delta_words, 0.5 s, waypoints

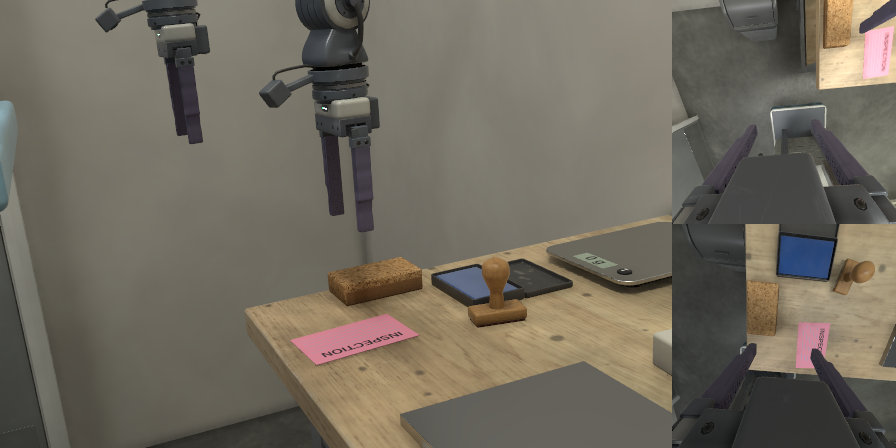R -5 238 886, 0 100 -1, 36 -1 -93, 80. L -212 142 1026, 0 100 0, 36 0 -93, 80. Camera 365, -2 27 96, 100 9 0

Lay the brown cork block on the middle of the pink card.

R right 24 down 69 away 64 tipaway 0 L right 0 tipaway 0
